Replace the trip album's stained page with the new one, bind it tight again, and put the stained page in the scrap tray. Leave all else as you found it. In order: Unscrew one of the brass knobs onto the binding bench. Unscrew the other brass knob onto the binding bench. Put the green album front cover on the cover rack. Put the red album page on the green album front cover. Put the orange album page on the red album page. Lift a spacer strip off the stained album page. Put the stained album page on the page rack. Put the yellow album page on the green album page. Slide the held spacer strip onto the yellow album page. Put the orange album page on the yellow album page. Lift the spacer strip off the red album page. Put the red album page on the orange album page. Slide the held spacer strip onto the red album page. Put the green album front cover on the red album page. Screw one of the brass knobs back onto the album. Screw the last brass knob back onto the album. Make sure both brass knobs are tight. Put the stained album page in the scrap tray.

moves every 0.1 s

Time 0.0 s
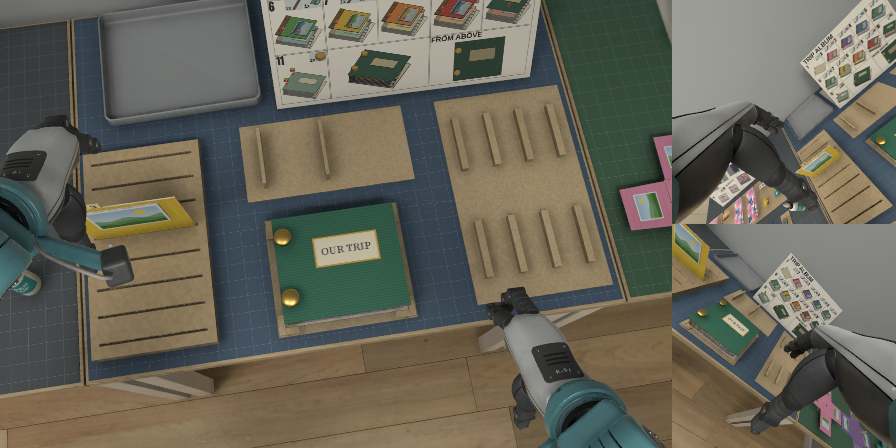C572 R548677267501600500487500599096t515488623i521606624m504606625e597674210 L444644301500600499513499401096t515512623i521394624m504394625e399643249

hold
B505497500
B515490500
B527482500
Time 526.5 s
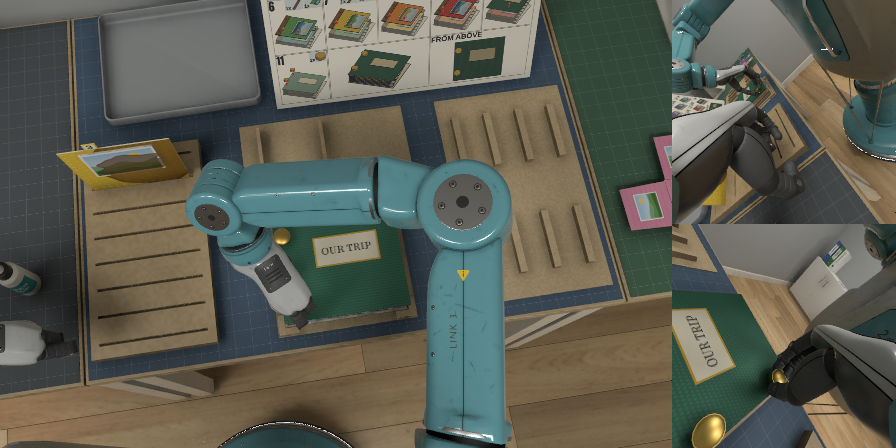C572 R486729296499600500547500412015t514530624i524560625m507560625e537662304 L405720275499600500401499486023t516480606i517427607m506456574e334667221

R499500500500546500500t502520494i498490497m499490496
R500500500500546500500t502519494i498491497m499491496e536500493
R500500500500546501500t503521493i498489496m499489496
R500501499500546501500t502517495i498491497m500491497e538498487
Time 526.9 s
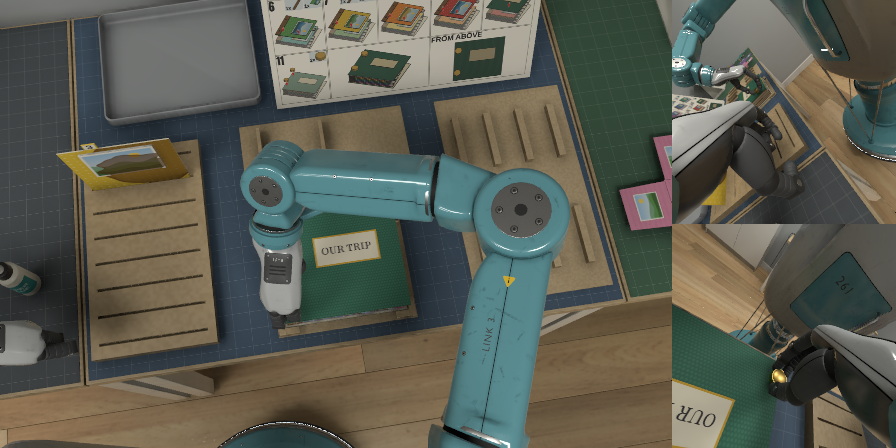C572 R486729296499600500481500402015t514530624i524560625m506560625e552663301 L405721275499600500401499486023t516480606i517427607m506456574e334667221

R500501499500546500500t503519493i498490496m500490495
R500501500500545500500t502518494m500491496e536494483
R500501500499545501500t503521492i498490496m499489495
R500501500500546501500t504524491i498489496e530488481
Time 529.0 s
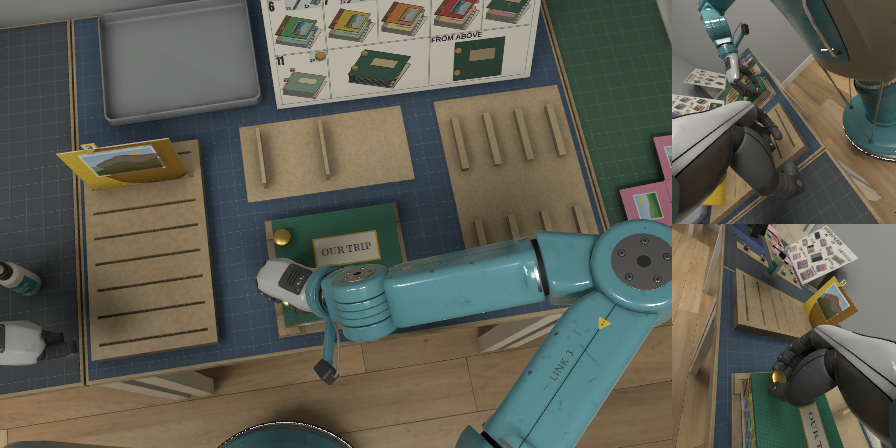C572 R486729295499600501415499553017t514528624i524560625m506560625e577661287 L405720275499600500401499486023t516480606i517427607m506456574e334667221

Rt499499500i500502500m500502500
Rt500499499i500502500m500502500
Rt500498499i500502500m500503500
Rt500495500i500507500m500508500
Rt501489500i500513500m500513500
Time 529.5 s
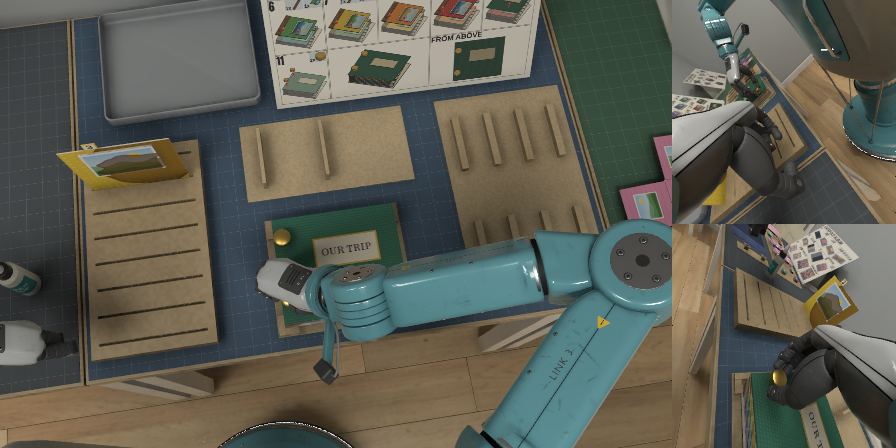C572 R486729295500600501415499553027t514524624i524566625m506567625e577661287 L405720275499600500401499486023t516480606i517427607m506456574e334667221

Rt501491501i500512500
Rt501495500
hold
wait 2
R501500500
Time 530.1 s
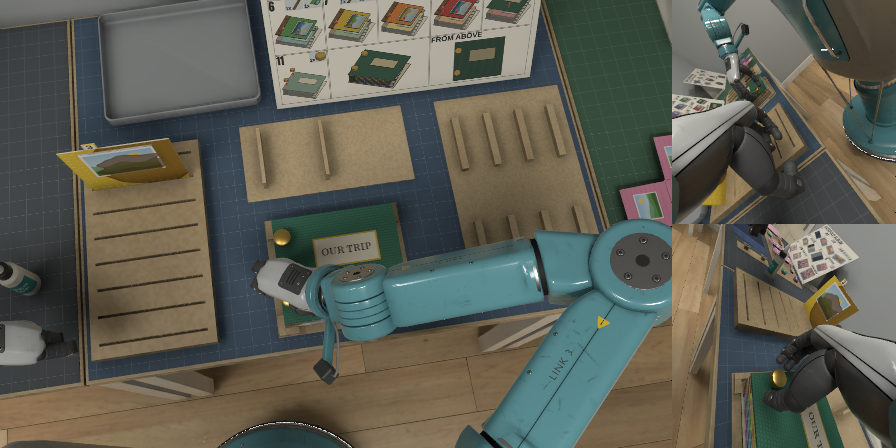C572 R486729295500600501415499553043t515518624i524576625m506575625e577661287 L405720275499600500401499486023t516480606i517427607m506456574e334667221

R502500499500498500500
R501500499499489499500
R501500500499480499500
R500500500500474500500e498482498
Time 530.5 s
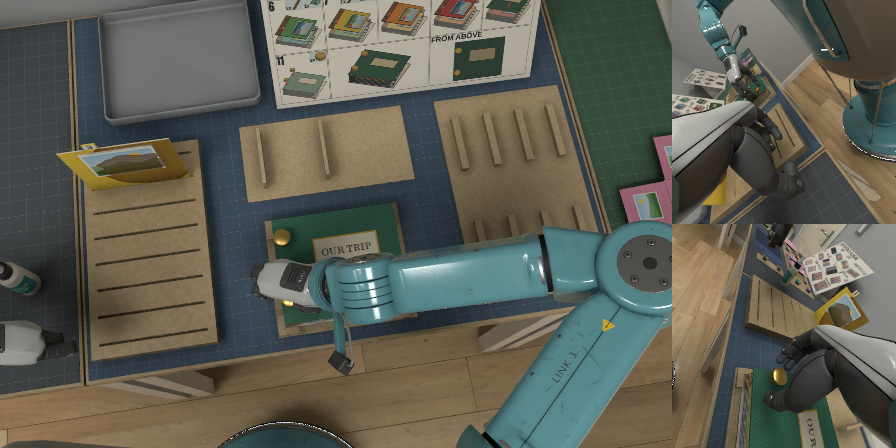C572 R486729295500600500406500535043t515518624i524576625m506575625e578659286 L405721275499600500401499486023t516480606i517427607m506456574e334667221

R500500500500471500500
R500499502500470500500e494490502
R500499502500469500500e498511504 Le500500500
R500501500500467500500e498526507
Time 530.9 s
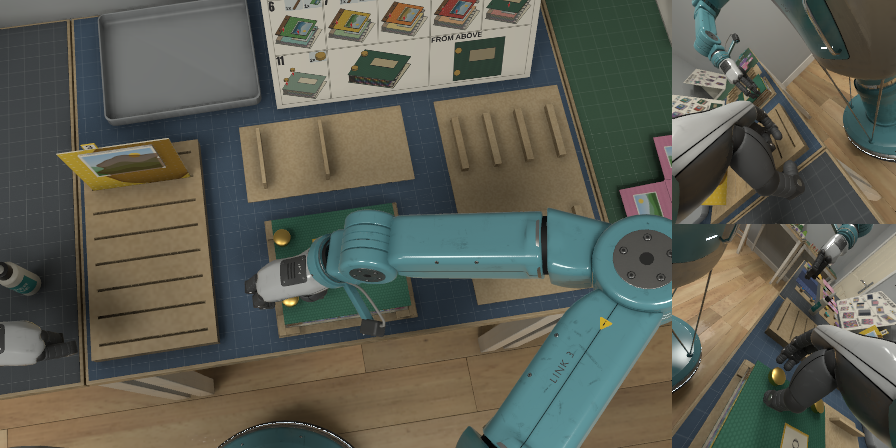C572 R486729295500600501400500491043t515518624i524576625m506575625e576655287 L405721275499600500401499486023t516480606i517427607m506456574e334666221

R500502500500464500500
R500498500500460501500
R499499499500456500500
R499500500500454500500
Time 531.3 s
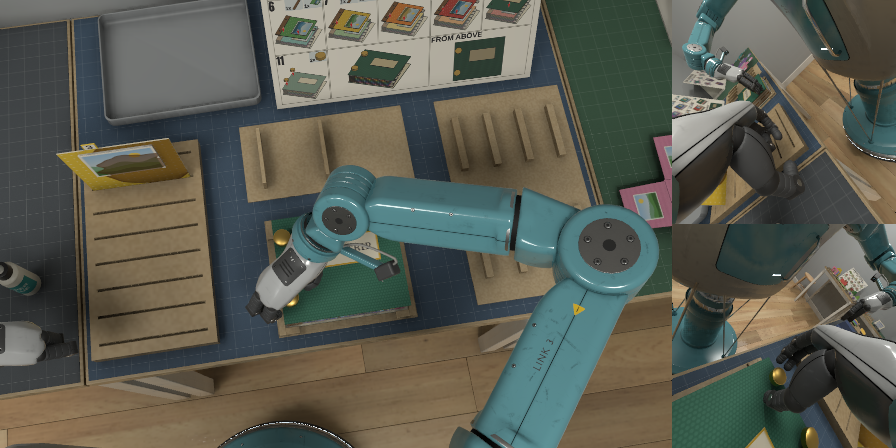C572 R486729296499600501423500436043t515518624i524576625m506575625e570665292 L405720275499600500401499486023t516480606i517427607m506456574e334667221

R499501501500453500500e465506520
R500500500500453500500
R500500500501454500500
R500501500501454499500e460500514
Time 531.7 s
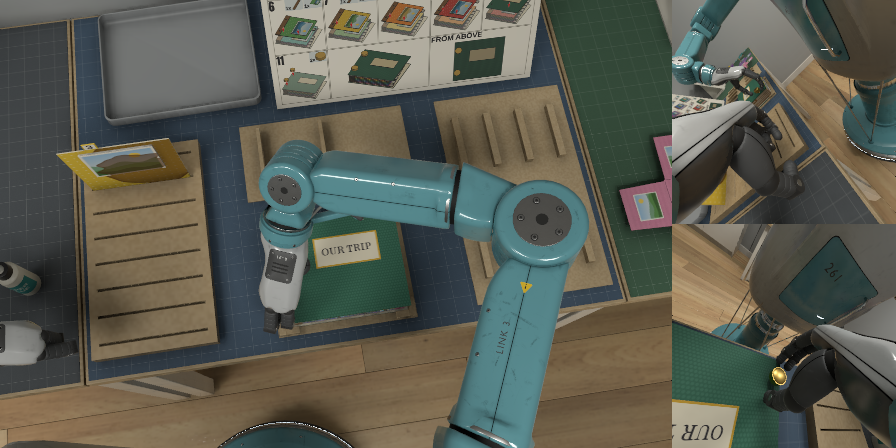C572 R486729296498600500480500402043t515518624i524576625m506575625e555667300 L405721275499600500401499486023t516480606i517427607m506456574e334667221

R499501500501454499500
R499500501501454499500e461492508
R500500500501454500500e464489506
R500500500501454500500
